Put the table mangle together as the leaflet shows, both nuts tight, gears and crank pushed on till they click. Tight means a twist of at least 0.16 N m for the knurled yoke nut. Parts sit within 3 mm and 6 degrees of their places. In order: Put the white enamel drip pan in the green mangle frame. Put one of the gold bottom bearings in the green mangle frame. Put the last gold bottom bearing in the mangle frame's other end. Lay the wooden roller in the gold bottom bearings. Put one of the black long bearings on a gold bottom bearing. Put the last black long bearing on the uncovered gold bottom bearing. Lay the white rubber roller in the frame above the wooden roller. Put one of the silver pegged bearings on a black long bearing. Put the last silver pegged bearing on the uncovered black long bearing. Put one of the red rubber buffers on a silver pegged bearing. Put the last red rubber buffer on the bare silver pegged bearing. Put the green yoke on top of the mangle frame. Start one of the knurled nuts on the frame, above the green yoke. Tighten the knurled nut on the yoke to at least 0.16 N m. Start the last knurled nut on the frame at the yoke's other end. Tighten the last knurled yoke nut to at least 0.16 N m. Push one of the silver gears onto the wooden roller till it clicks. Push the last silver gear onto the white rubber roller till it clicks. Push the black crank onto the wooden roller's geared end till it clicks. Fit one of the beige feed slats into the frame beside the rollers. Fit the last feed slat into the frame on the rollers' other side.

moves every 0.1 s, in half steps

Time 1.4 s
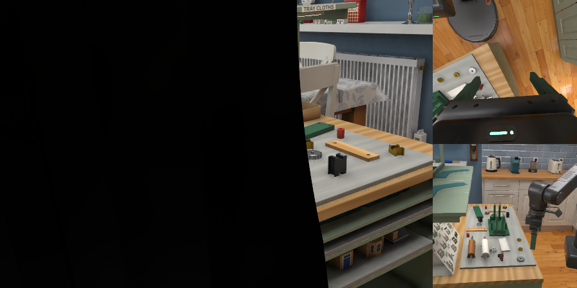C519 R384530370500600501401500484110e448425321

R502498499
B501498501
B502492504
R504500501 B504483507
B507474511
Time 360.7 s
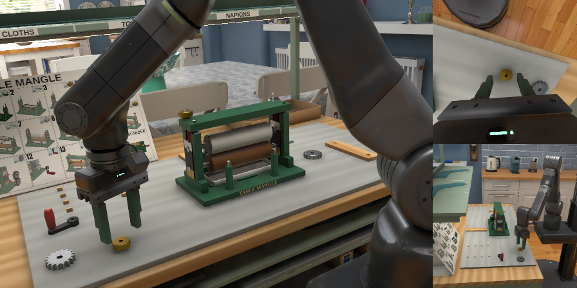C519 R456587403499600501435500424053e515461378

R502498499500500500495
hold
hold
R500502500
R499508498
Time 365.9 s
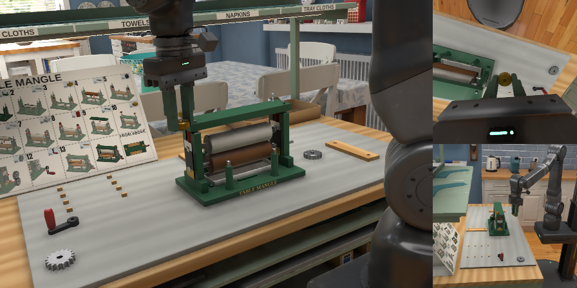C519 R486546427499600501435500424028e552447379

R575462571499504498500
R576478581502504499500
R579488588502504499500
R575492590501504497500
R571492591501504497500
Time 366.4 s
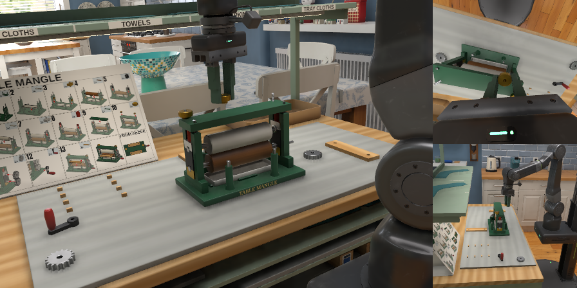C519 R506541449499600500432500427028e558447381

R569492592502504499500
R570494594500506500500
R569496592
R567496586501504497500
R562498578502504499500
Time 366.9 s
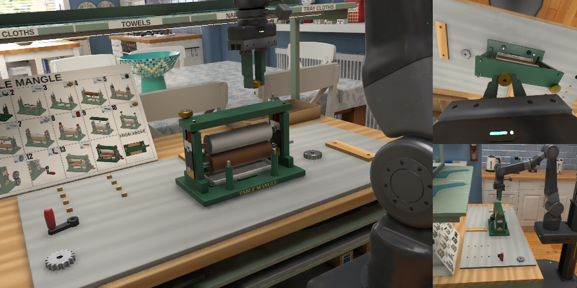C519 R524540473499600500429500430028e557448392

R554502568502504499500
R542510553
R531514538
R522516526
R517514517
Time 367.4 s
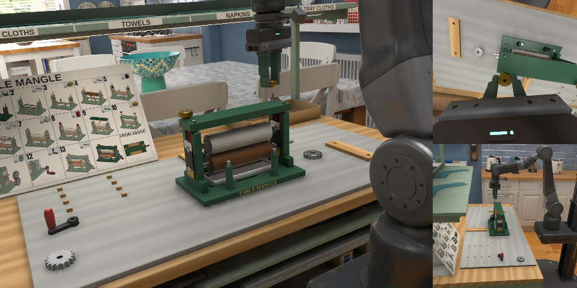C519 R533543485499600500428500431028e556451401

R510510509
R506506504
hold
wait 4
R499500498
hold
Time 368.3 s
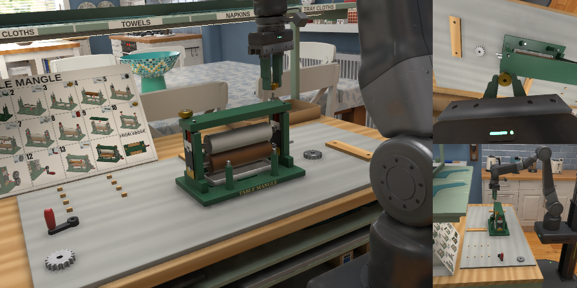C519 R534545486500600501428500431028e556451403

R499498498
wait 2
R499500496
hold
R500502494
R502502493
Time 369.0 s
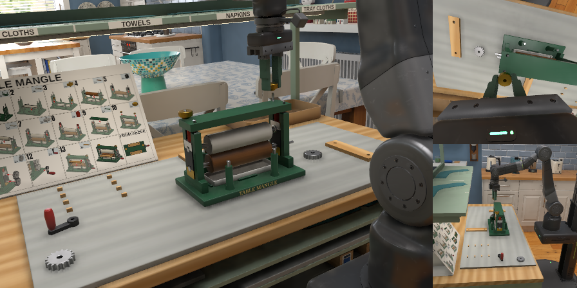C519 R534545485500600501428500431028e556451402

R502502493
hold
hold
R501498497
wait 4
R501500497
hold
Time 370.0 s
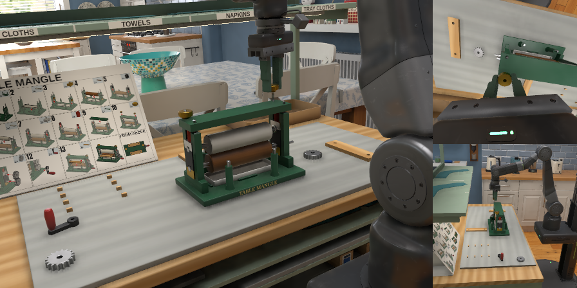C519 R534546484500600501428500431028e556451402

R502500499
R502502499
R502504499
R501506497
R501504497
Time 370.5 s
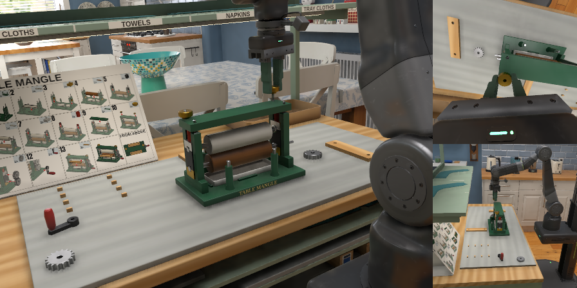C519 R534547485499600501428500431028e556451402

R501504497
R501504497
R501506496
R501504496
R499502496
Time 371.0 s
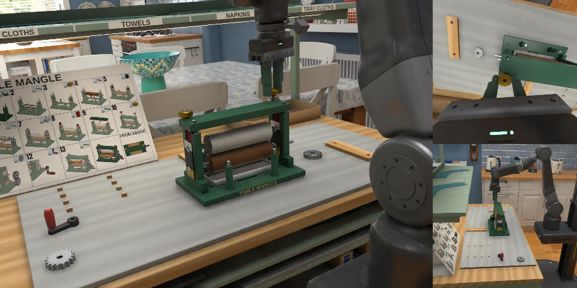C519 R534548485499600501428500431028e556451403

R498504494
hold
R501498497500500500500
R501496496
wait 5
R500498494498500501500
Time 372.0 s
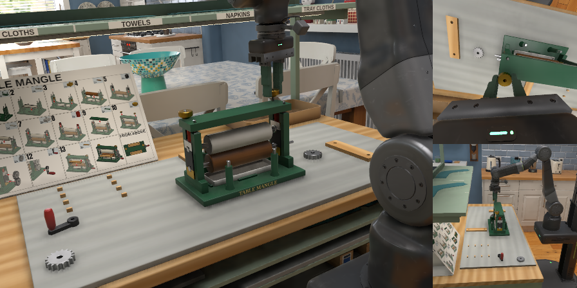C519 R534549485500600501428501431028e555451403

R501500496
hold
R499502496
R499504496
R501506496
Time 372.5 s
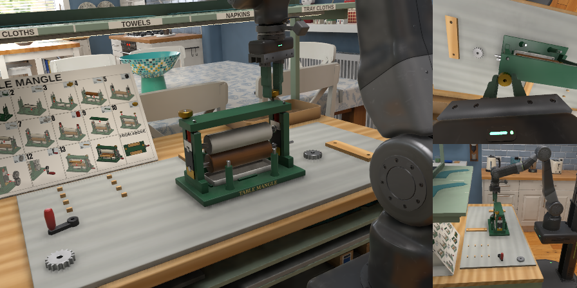C519 R534549485500600501428500431028e555451403

R501506496
hold
R501504496
R501504496
R501498497500500500500
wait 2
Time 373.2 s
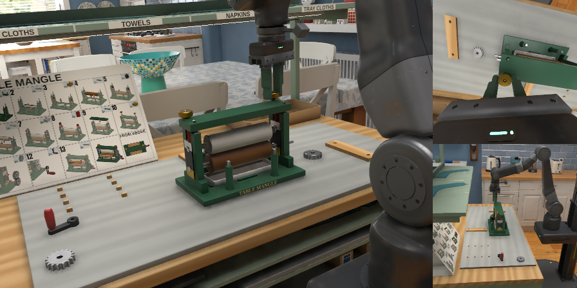C519 R534550485499600501428500431028e555452404

hold
hold
hold
R501498496500500500507
hold
hold
hold
hold
hold
R501498497
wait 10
R501498497500504500500
R501498497500516500500
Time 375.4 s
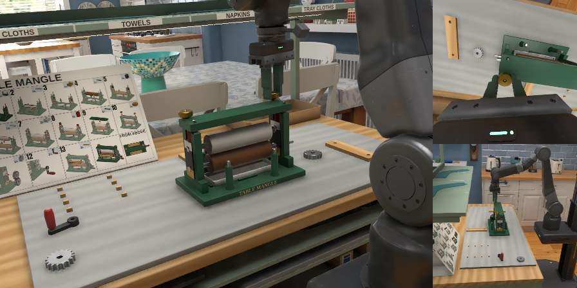C519 R534550485499600501427500431029e555452404

R501498497500528500500
R501498497500532500500
R501498497500532500500
R501498497500530500500
R501498497500530500500
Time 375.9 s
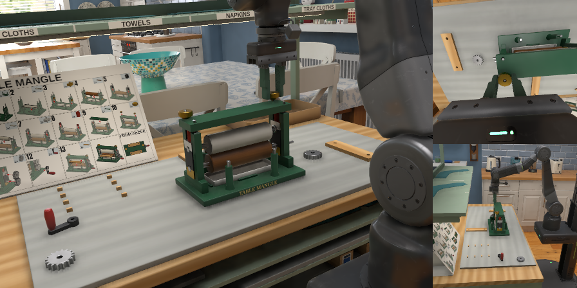C519 R534550485499600501411500454029e555452404

R499498498500532500500
R499498498500532500500
R499498498500530500500
R501498497500530500500
R501498497500530500500
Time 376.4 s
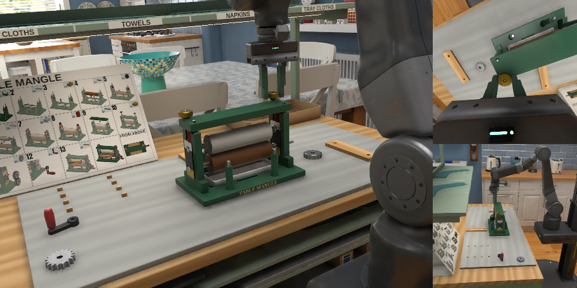C519 R534550485500600501402500481029e555452404

R501498497500530500500
R501498496500532500500
R501498496500532500500
R501498496500530500500
R501498497500530500500
